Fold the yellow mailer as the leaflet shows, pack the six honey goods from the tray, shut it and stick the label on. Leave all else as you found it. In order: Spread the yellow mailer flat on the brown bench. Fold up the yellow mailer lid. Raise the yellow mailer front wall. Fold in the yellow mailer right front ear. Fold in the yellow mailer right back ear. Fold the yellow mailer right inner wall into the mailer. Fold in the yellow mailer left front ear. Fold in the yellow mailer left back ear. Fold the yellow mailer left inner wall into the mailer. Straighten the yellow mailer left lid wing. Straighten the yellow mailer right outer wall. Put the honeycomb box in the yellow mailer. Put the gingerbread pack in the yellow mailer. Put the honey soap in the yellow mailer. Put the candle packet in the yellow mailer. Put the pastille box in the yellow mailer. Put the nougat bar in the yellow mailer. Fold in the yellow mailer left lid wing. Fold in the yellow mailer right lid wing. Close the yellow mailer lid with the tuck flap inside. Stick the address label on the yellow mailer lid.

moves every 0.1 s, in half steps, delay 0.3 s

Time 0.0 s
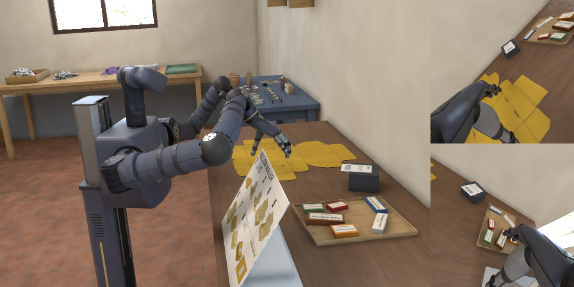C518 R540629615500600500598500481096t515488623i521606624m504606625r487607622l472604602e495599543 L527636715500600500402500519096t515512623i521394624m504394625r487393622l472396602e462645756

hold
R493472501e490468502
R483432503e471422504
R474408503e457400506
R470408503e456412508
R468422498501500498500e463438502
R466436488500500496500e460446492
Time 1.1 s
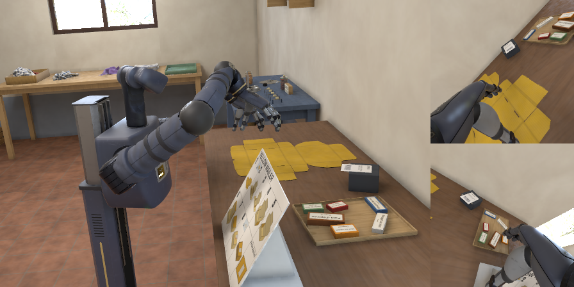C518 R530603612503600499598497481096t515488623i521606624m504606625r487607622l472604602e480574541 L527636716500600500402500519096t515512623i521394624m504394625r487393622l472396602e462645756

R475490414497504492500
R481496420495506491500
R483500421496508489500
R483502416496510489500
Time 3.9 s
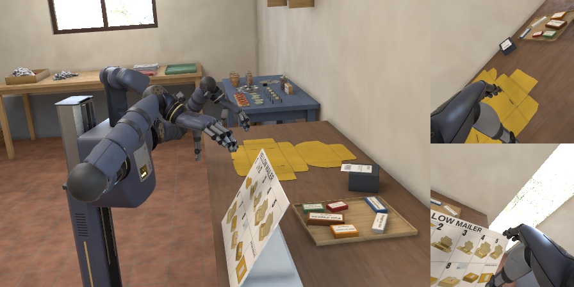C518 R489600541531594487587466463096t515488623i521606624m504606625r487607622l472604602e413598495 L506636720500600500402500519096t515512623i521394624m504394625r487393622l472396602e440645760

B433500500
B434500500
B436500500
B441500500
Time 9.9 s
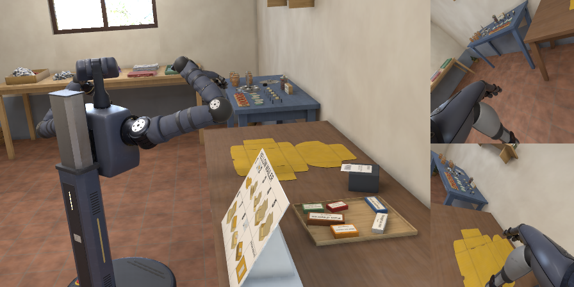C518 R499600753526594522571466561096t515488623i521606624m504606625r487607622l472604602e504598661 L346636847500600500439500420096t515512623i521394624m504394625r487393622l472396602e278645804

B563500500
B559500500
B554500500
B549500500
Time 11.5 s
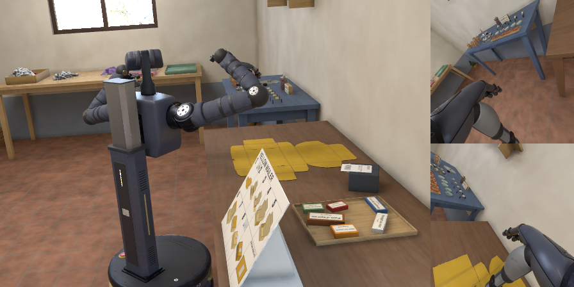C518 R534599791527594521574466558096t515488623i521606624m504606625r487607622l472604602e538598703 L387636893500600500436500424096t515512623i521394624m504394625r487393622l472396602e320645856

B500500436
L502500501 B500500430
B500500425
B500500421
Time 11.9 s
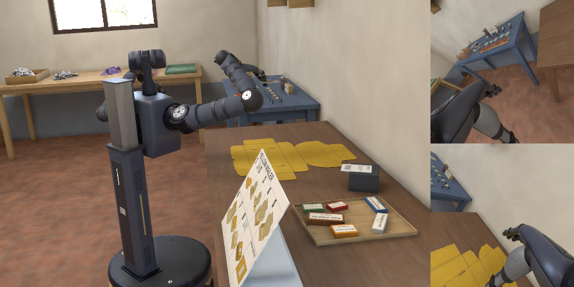C518 R540600769530594516583466545096t515488623i521606624m504606625r487607622l472604602e528599681 L411636894500600500424500435096t515512623i521394624m504394625r487393622l472396602e338645869

R499498497 B500500420
B500500420
B500500422
R500500500 B500500425
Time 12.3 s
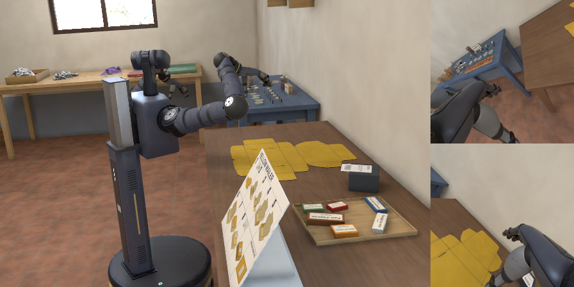C518 R540599734533594508592466521096t515488623i521606624m504606625r487607622l472604602e508599656 L449636889500600500410500457096t515512623i521394624m504394625r487393622l472396602e368644882

B500500430
B500500436
B500500444
R499500502 B500500452
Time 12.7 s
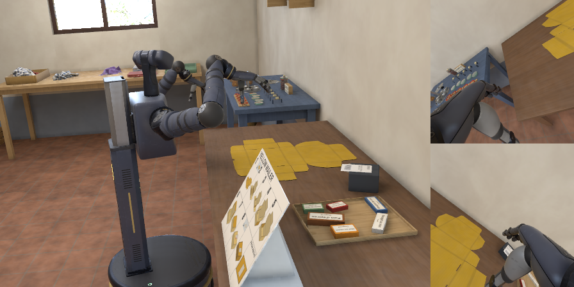C518 R534600709534594501594466503096t515488623i521606624m504606625r487607622l472604602e484599636 L475636878500600500403500476096t515512623i521394624m504394625r487393622l472396602e398644888

L497500501 B500500462
R501500503 B500500472
B500500483
R501500503 L499500502
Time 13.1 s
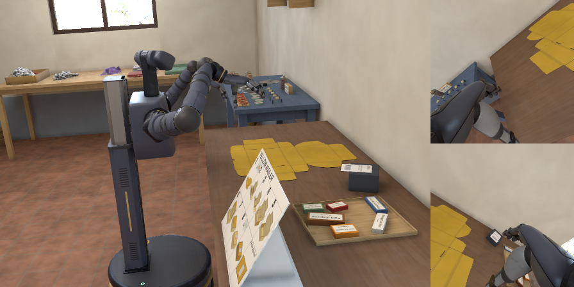C518 R527600691534594496593466489096t515488623i521606624m504606625r487607622l472604602e467599626 L493636867500600500400500491096t515512623i521394624m504394625r487393622l472396602e419645888

hold
L499500502
hold
hold
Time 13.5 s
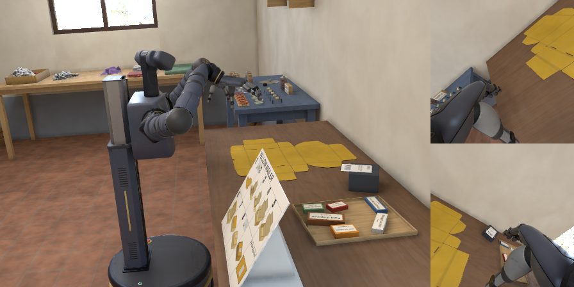C518 R525600687534594495593466486096t515488623i521606624m504606625r487607622l472604602e463599624 L497636864500600500400500494096t515512623i521394624m504394625r487393622l472396602e423645888

hold
R499500502
R501504507504498502500
R501510516509496504500
R500516527515496505500
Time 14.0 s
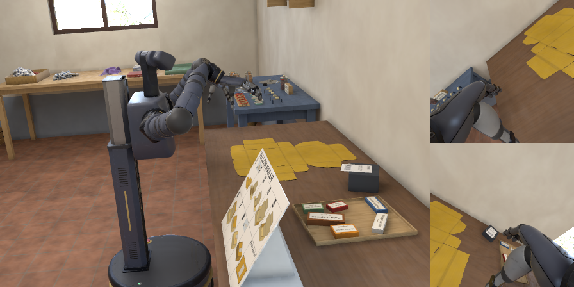C518 R525600688533594495593466486096t515488623i521606624m504606625r487607622l472604602e463599624 L496636864500600500400500494096t515512623i521394624m504394625r487393622l472396602e423645888

R500522540521494508500e504496502
R498526550525494512500e503494504
R494530559532494516500e505498504
R490536571541494522500e507502503
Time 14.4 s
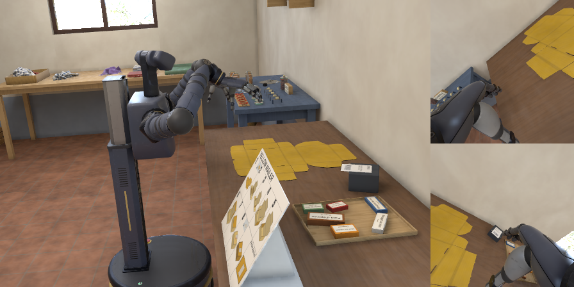C518 R525603694530595506595471486096t515488623i521606624m504606625r487607622l472604602e464599624 L496636864500600500400500494096t515512623i521394624m504394625r487393622l472396602e423645888

R484536579547494527500e509498504
R478536583551498532500e511500505
R471534588557502539500e511500505
R466532593561506548500e513500506
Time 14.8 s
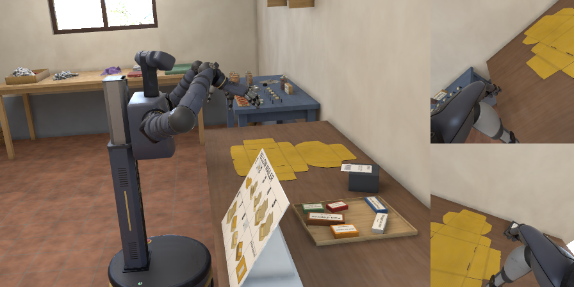C518 R522610710514593534598491485096t515488623i521606624m504606625r487607622l472604602e466598626 L496636864500600500400500494096t515512623i521394624m504394625r487393622l472396602e423645888

R462524593565510558500e513500506
R461514590568516566500e514500507
R463504585568524575500e514502507
R469498578568530584500e514502509
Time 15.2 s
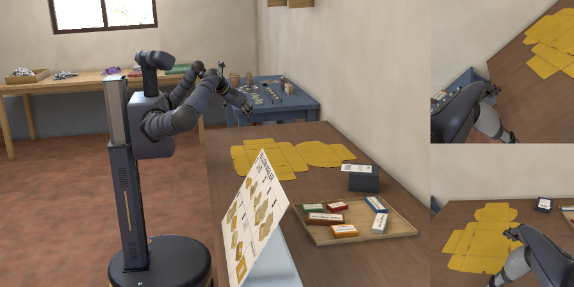C518 R514616731488569571594532486096t515488623i521606624m504606625r487607622l472604602e469598627 L496636864500600500400500494096t515512623i521394624m504394625r487393622l472396602e423645888

R479492570568534593500e515502510
R495486560566540603500e516502508
R511486550562546610500e517502511
R525488541560550616500e519502511
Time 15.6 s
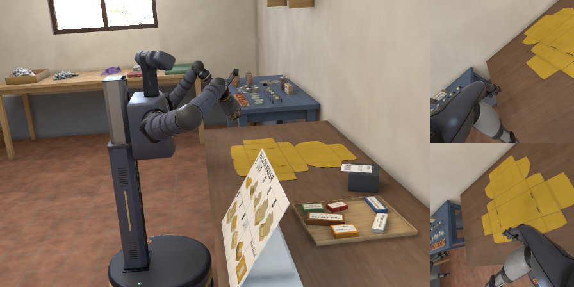C518 R507613751483506598546589503096t515488623i521606624m504606625r487607622l472604602e472598629 L496636865500600500400500494096t515512623i521394624m504394625r487393622l472396602e423645888

R536488531558550619500e520500514
R541492525557550621500
R543498521554550622500
R540502519552548621500
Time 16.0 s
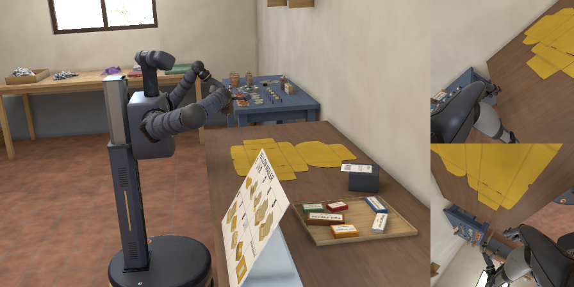C518 R514609759526470592480591536096t515488623i521606624m504606625r487607622l472604602e476597632 L496636865500600500400500494096t515512623i521394624m504394625r487393622l472396602e423645888

R534508517552546618500
R527518513550546617500
R520532510547548614500e525490530
R511542505544548610500e525486532
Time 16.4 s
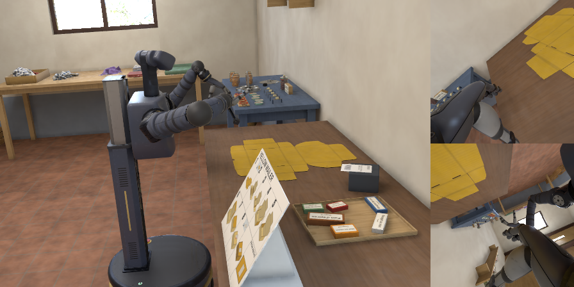C518 R525610762578489561443528577096t515488623i521606624m504606625r487607622l472604602e482596637 L496636865500600500400500494096t515512623i521394624m504394625r487393622l472396602e423645888

R501550503541550604500e525488532
R492558498534552599500e524490534
R486564491529554592500e522490533
R478566485526554584500e520490532
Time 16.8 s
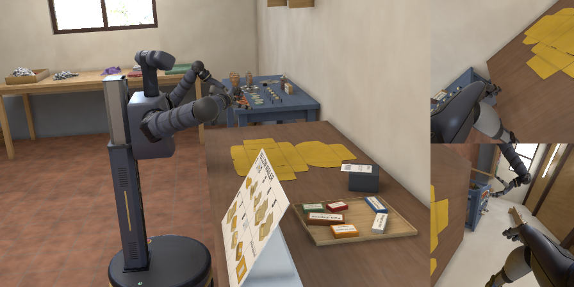C518 R528621762583544535481463591096t515488623i521606624m504606625r487607622l472604602e487594644 L496636865500600500400500494096t515512623i521394624m504394625r487393622l472396602e423645888

R472566480521556577500e519490529
R466564474513556569500e518492531
R462560473507554559500e516492530
R461552470504552551500e515492529
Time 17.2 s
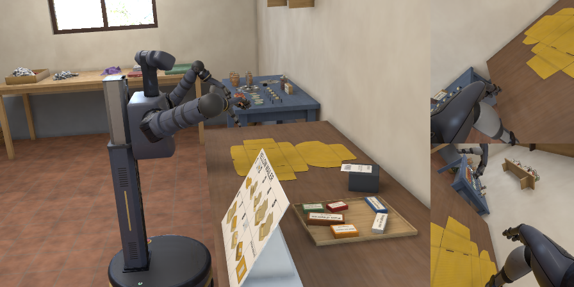C518 R522637759552583520545454576096t515488623i521606624m504606625r487607622l472604602e492592651 L496636865500600500400500494096t515512623i521394624m504394625r487393622l472396602e423645888

R462546468501548543500e514492527
R463538466497544534500e510492525
R467532468495540529500
R470526470495536524500
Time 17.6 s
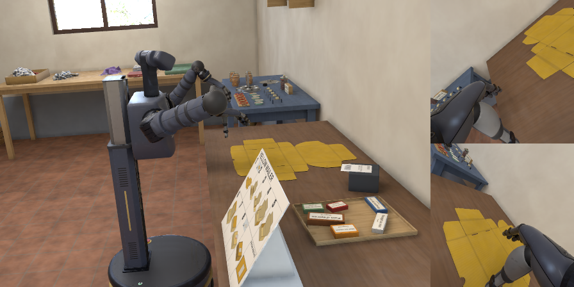C518 R513649752521597510584477548096t515488623i521606624m504606625r487607622l472604602e495591656 L496636865500600500400500494096t515512623i521394624m504394625r487393622l472396602e423645888

R475520474494530517500
R477516478494524513500
R484510483496516509500
R490506488497510507500
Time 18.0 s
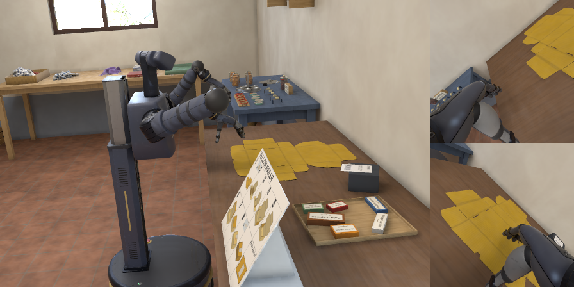C518 R505655745505600503597495524096t515488623i521606624m504606625r487607622l472604602e497590660 L496636865500600500400500494096t515512623i521394624m504394625r487393622l472396602e423645888

R495502493496506503500
hold
hold
hold
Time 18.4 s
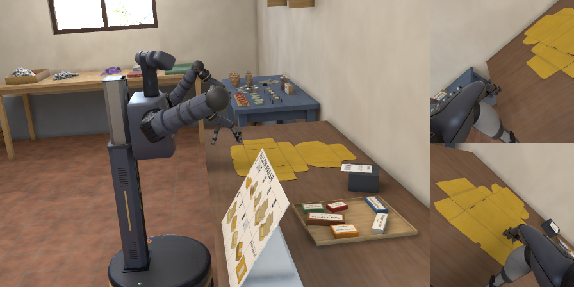C518 R503657742500600500599500514096t515488623i521606624m504606625r487607622l472604602e497589662 L496636864500600500400500494096t515512623i521394624m504394625r487393622l472396602e423645888

Le508508497
Le519516494
R500502500 Le526522493
Le531524491
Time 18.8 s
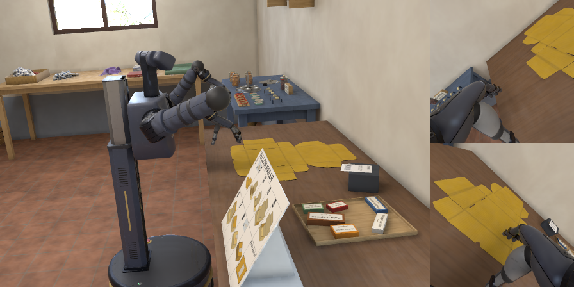C518 R503657742500600500599500514096t515488623i521606624m504606625r487607622l472604602e497589662 L496636864500600500400500494096t515512623i521394624m504394625r487393622l472396602e424646887

Le534526490
R500500500t500506501i500494501m500493500r500493500l500495503 L508500488500504500500
R500506500t500511501i500488501m500488500r500488500l500491505 L529502459500516500500e493460514
R498512499500502500500t500512501i500487501m500488500r500488500l500491504 L546502438500524500500e480426523
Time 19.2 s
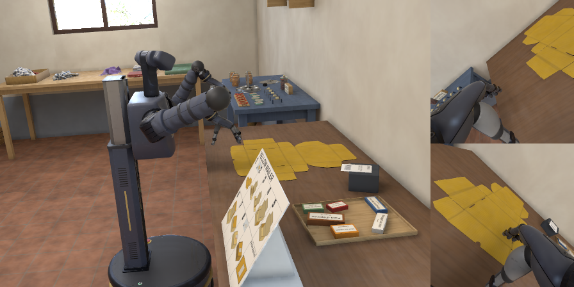C518 R503657742500600500599500514096t515488623i521606624m504606625r487607622l472604602e497589662 L496636865500600500400500494096t515512623i521394624m504394625r487393622l472396602e430651885

R498512499t500513500i500488500m500488500r500488500l501490504 L543504439500522500500
R500510500t500512500i500489500m500488500r500488500l501492503 L537504447498518499500
R500510500t500512500i500489500m500488500r500488500l500487502 L533506451498518499500e508452506
R500510500500502500500t500513500i500489500m500488500r500488500l500486501 L532506453499516497500e531486500
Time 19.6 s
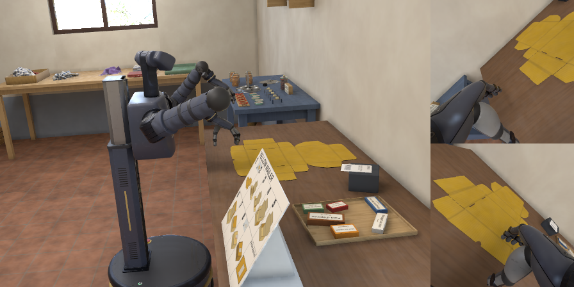C518 R502659742500600500599500514071t515503624i521589626m504591625r488591622l472592608e498590663 L505637853499600501400499509096t515512623i521394624m504394625r487393622l472396602e428638889

R500510500t500511500i500488500m500488500r500488500l500489500 L534508452499516497500e558522490
R501508498t500510500i500488500m500488500r500488500l500490499 L534510452498518499500
R501510498502502501500t500509500i500494500m500495500r500495500l500496500 L538512445498522499500
R500514500t500502500i500496500m500495500r500495500l500496500 L543516434500526500500
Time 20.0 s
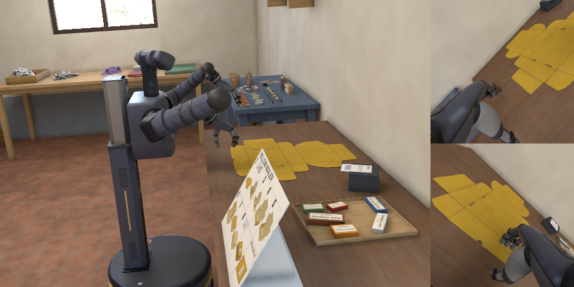C518 R502661742500600500599500513045t515517624i521577626m504577625r488577622l472578609e499591664 L511638844500600501402500520096t515512623i521394624m504394625r487393622l472396602e435634889

R500514500500502500500t500503500r500498500l500498500 L547520425500528500500
R500514500t500504499i500495499 L548522423500528500500
R498514499t500501500i500499500 L545524426500528500500
R497516501500502500500t500501500 L544524428499528497500
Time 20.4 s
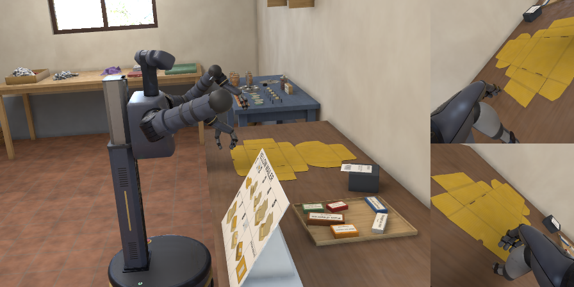C518 R503664742500600500599500511031t515523624i521569626m504569625r488570622l472572609e500593665 L520641830499600500407499538096t515512623i521394624m504394625r487393622l472396602e452642882

R497516501 L545524426499528497500
R500514500500502500500 L543524425500528500500
R501514498 L542526427500528500500
R500514500500502500500 L540526426498528499500
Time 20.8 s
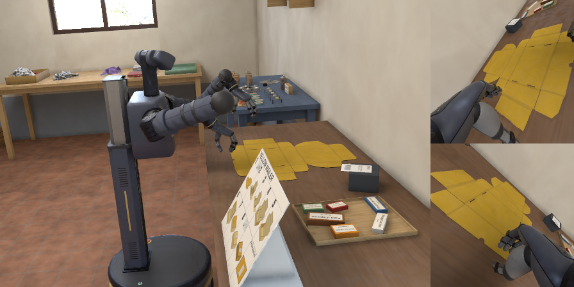C518 R502668742500600500599500510028t515525624i521568626m504568625r488569622l472571609e502595666 L531647812500600500419500559096t515512623i521394624m504394625r487393622l472396602e467648873

R498514499500502500500 L541526424498526499500
R500514500500502500500 L542528423501524498500
R500516500500502500500 L543530416501522498500
R500516500 L544534410498522499500
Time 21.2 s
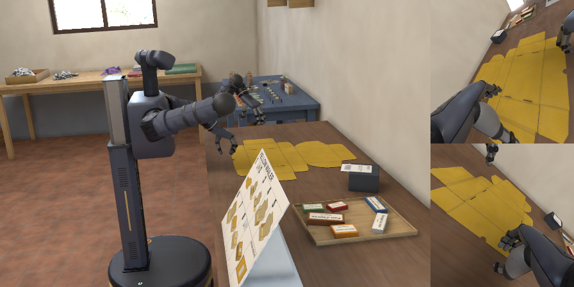C518 R502671742500600500600500509028t515525624i521568626m504568625r488569622l472571609e503597667 L540653796499600500433499574096t515512623i521394624m504394625r487393622l472396602e479651861

R500514500500502500500 L542538409498522499500
R500514500 L540542413501522498500
R500514500500502500500 L535548424501520498500
R500514500 L527554440498520499500
